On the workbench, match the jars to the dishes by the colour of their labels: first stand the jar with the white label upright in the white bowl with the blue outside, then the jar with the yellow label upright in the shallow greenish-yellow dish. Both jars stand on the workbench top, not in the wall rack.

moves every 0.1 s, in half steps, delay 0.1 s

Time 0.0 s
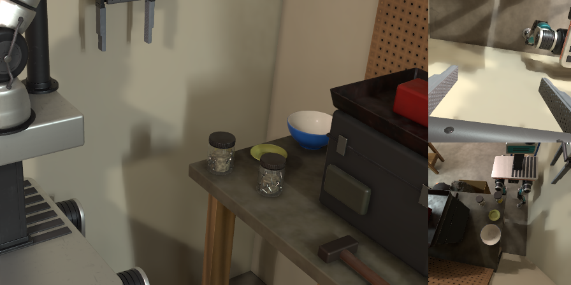C528 R454671707500600500418500443128e434560631

hold
R508502491498496499500
R519506480495492497497
R542514458491484492507
R564522435486474489500
R582528417483466484500
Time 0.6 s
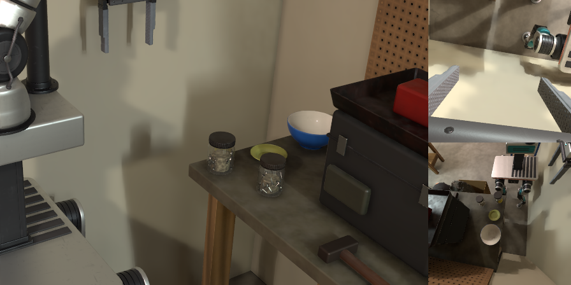C528 R456672704501600498420500440125e435560630

R593532406480462483495
R596534403482460480500
R598534402481460478497
R600532402483460478500
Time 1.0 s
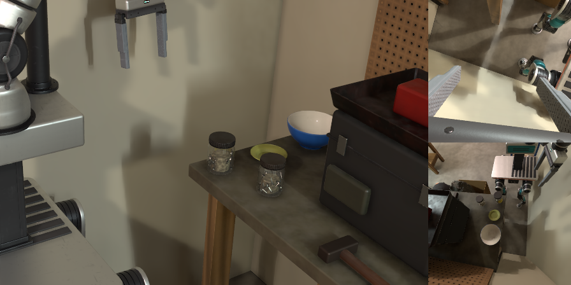C528 R470677690511599490433500426120e437560628

R601532404482460476500
R601532404484460475500
R599532404486460475496
R599530406488460474500
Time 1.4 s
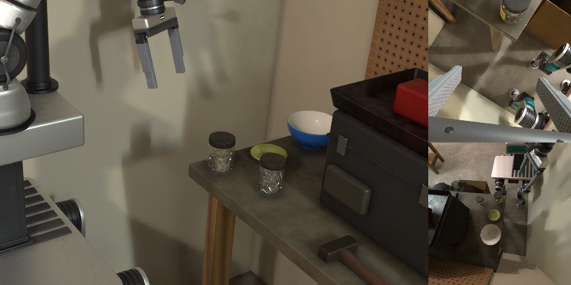C528 R486682675526595485451500413118e437559624

R601530405490460474500
R602530407492460471500
R600530408492460471495
R594528414494462473500
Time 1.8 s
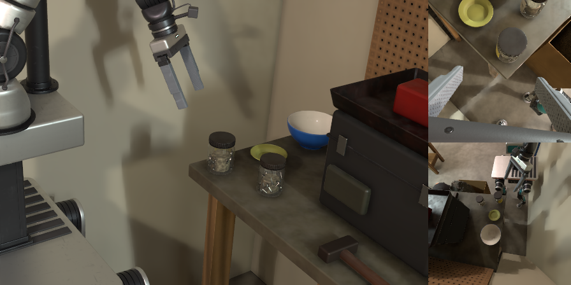C528 R503687660543589488472500404114e438558622

R584526423495464476500
R575526430498468478500e528512490
R571526431498468480500e555516459
R573526430500468479500e573522429
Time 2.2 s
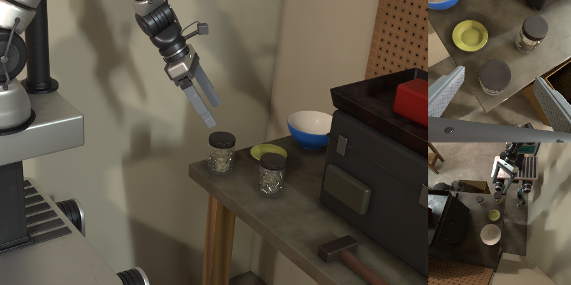C528 R517692647557582495492500400109e440559621

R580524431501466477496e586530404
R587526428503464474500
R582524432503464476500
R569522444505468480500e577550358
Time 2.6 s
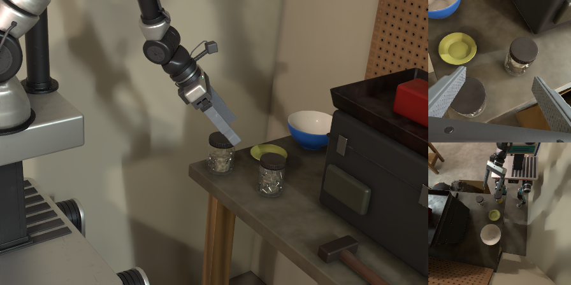C528 R530696635566575505509499400105e452563609

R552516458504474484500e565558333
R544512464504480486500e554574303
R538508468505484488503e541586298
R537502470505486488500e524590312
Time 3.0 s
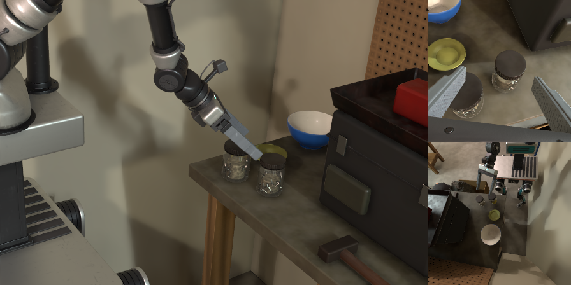C528 R539700628571569517524499403105e464572585

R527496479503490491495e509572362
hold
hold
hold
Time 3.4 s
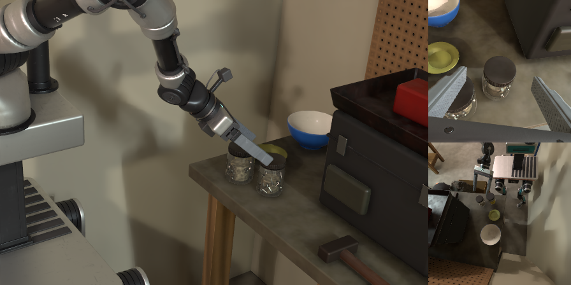C528 R544700624573565523530500405103e467583561

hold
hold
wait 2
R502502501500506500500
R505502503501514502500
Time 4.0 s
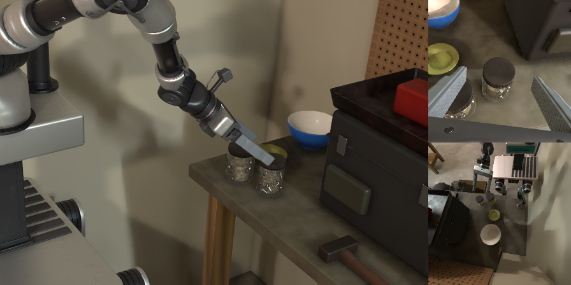C528 R544700624573564523530500405103e467584560

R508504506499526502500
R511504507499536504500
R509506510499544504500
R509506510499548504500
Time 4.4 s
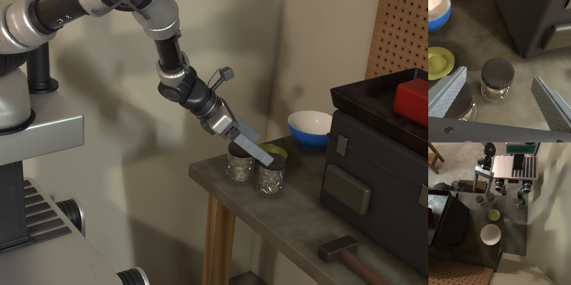C528 R545700624574565515520500402103e469584565

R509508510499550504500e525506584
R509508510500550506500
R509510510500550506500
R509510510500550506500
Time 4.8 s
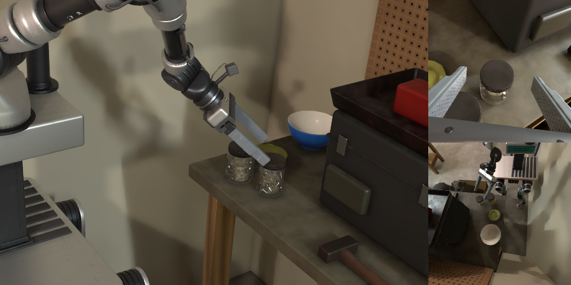C528 R547701626574567495493501400103e473585578

R511516509500550506500
R514524506502548506500
R525546499501540504500
R536566489501528504500
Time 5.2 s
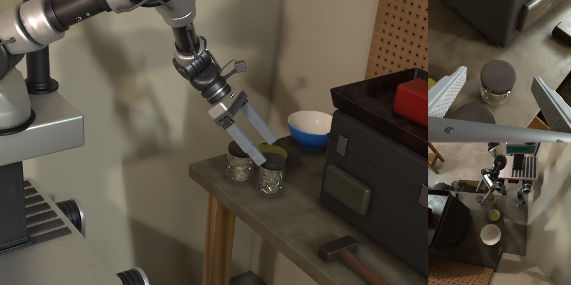C528 R549704627568570476466500406103e477590589

R541576484501516502500
R541574482500508500476
R531558485
R522542489
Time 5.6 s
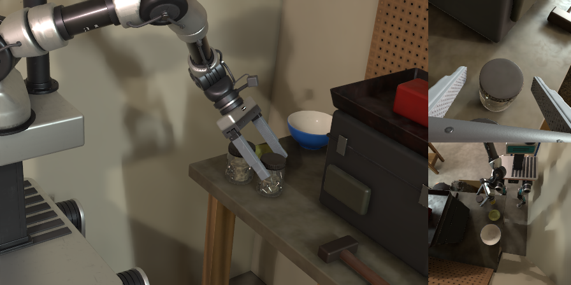C528 R554714625563571468454500411097e482601593

R513524494
R507512496
hold
R502502499500500500460
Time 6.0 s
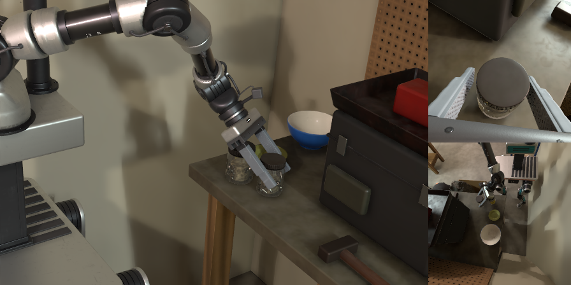C528 R557720624563571467454500411079e484606593

R500500500500500500460
R500500500500500500460
R498500501500500500460
R498500501500500500490
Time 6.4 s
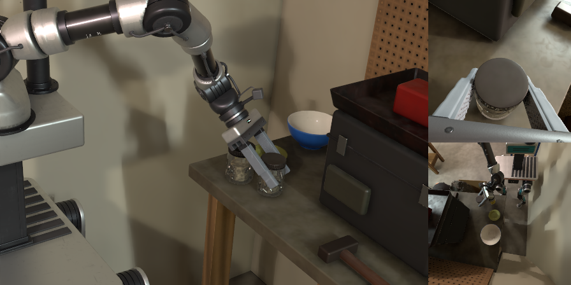C528 R557720624563570467454500411064e484606593

R498500501500500500490
R500500500500500500490
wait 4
R500484500
R501464502
R504428505
R505404511
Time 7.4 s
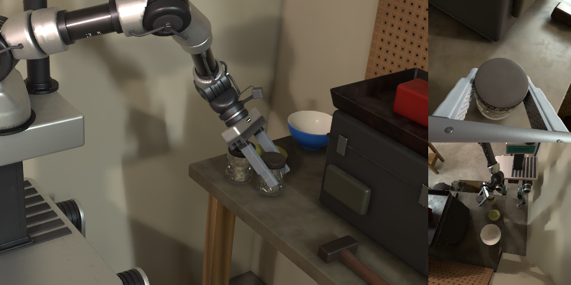C528 R557719624563570467454500411064e484605593

R506404515
R507424517
R505454511
hold
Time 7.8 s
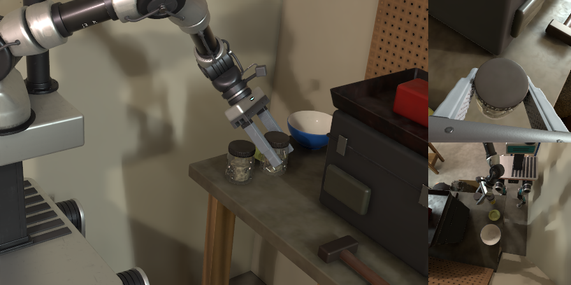C528 R558705626563571468454500411064e480596593

hold
R501496502
hold
hold
R505496511500494500500
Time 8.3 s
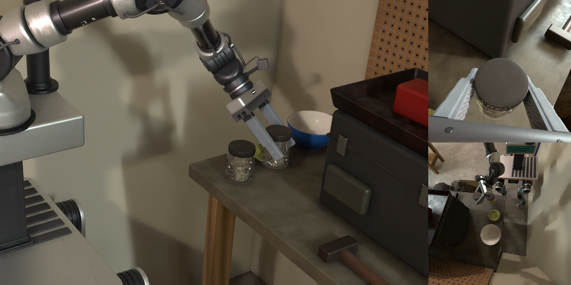C528 R559702626563570467454500411064e479594593

R512494526500488500500
R525490551500478500500e504506505
R539486574500470500500e507512508
R549484596500462500500
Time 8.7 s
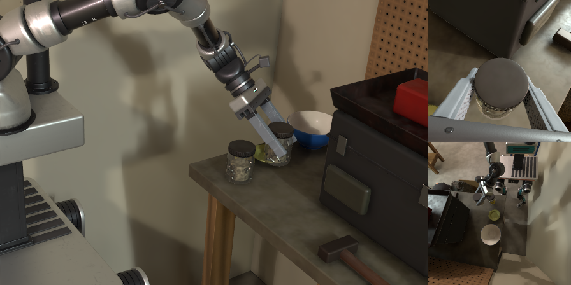C528 R561701631565570472460500408064e479594593

R557482608500456500500
R560482618500452500500
R560484620500450500500
R559488622500450500500
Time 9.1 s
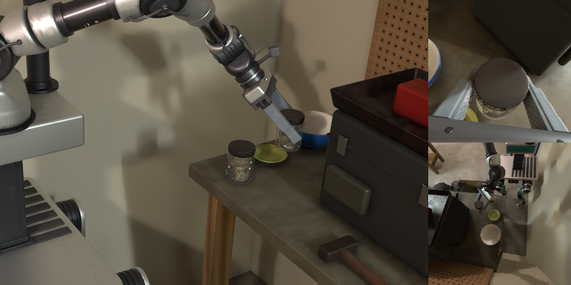C528 R570699648569571487483499402064e481597596

R558492620502450499500
R558494620502450499500
R558496618501450498500
R558496620501450498500
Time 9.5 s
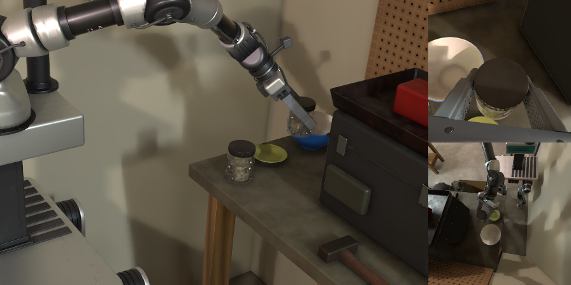C528 R579698667570571507510500400064e483603601

R556496619501450498500e517576535
R551496610501454498500
R545496597502460499500
R536496573501468498500
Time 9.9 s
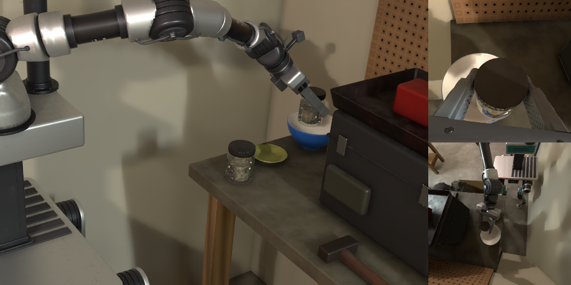C528 R588698685566571524535500406064e485614607

R524496553502478499500
R515498529
R506498515500494500500
hold
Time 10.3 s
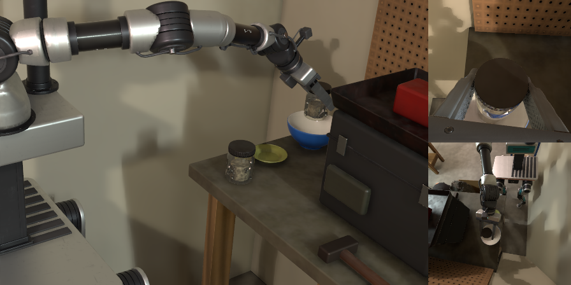C528 R592698694563571533546500411064e486623612

hold
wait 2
R499510498
R498524499
R498550499
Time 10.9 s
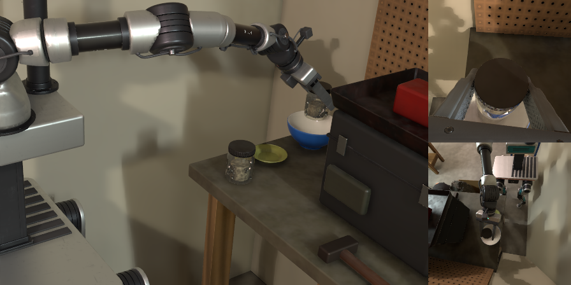C528 R592698694562571533547500412064e486624612

R498568499
R498576499
R498574499
R498562501502500499500
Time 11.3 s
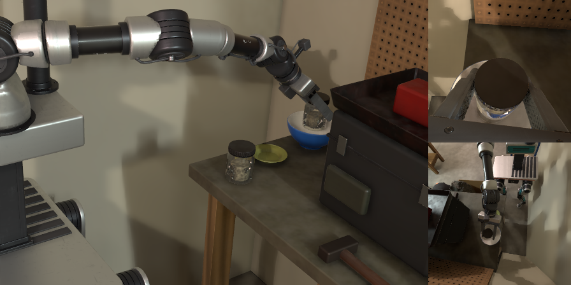C528 R592707694562571533547500412064e486629614

R498550501
R500536500
R500524500
hold
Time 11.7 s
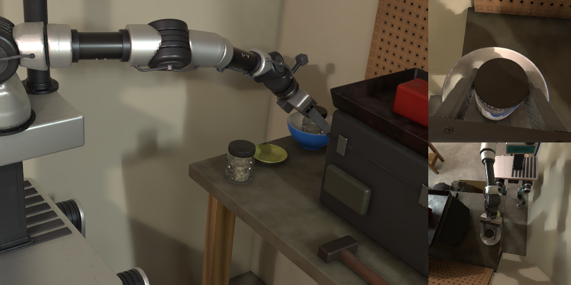C528 R591717694562571533547500412064e485635616

hold
hold
R498504501500500500517
hold
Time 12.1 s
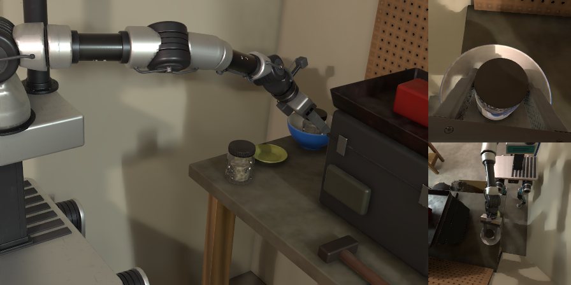C528 R592718694563570533547500412064e485636616

hold
hold
R500500500
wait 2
R493486496
R483468491e507458469
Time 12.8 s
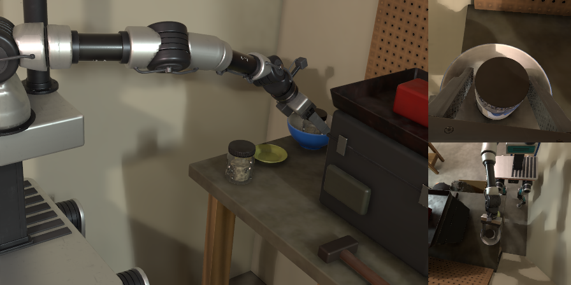C528 R591718694563570533547500412081e485636616

R468436482
R450412473500500500504
R437398462499500502500
R425402451
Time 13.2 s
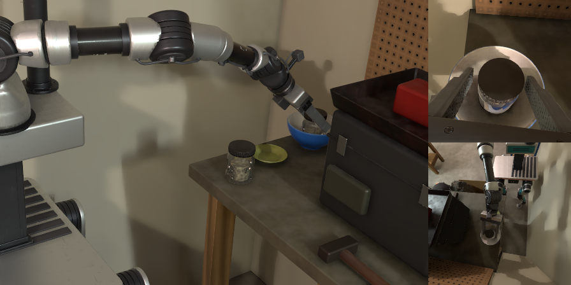C528 R588711692563570533547500412085e486626610

R413430432496502507500e482382418
R402462416495502510505e477396415
R396490403494502514500
R395504400492502515505
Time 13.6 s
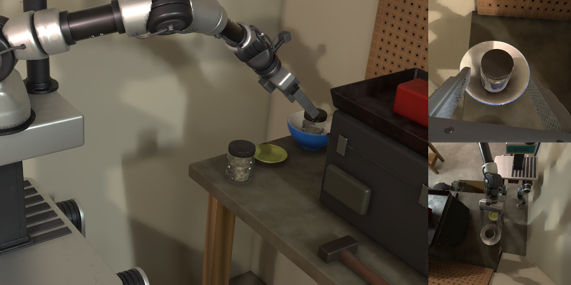C528 R575698683562572532546500411090e484606598

R395510398492502517500
R393512398492504517504
R394512396492504517500
R392512396492504515504
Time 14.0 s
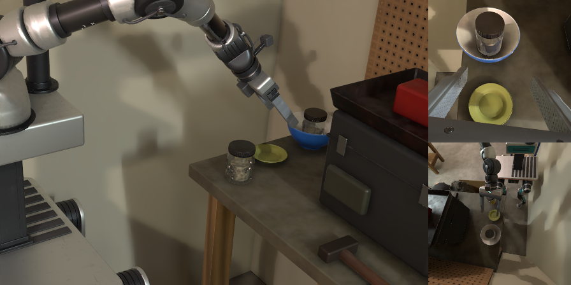C528 R559698667556577529545500411099e479594585

R394512396492504515500
R395512398492502515503
R403512405492502515500
R413512417494502514500
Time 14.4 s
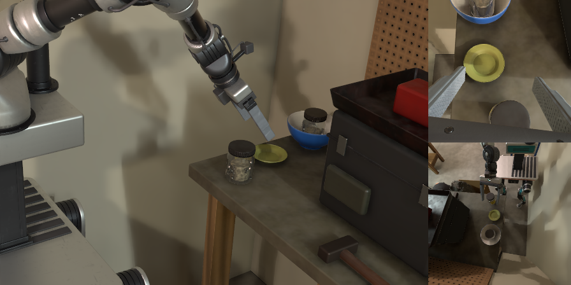C528 R542700651551582524543500410106e472584575

R433510436495502512500
R451508454497502509500
R472504475
R486502487499500502504
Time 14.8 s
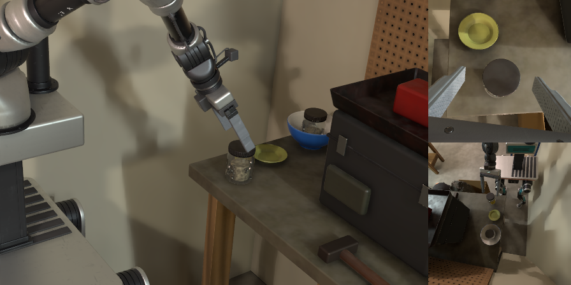C528 R530701639546586522542500409106e466578569

hold
R498500499500500500497
hold
hold
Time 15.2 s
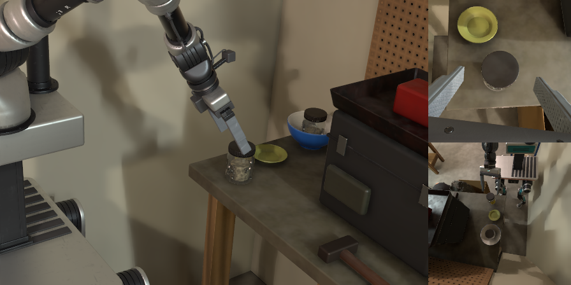C528 R529702637545587521542500409108e465578569

hold
hold
R507514504
R516532506
R529558512
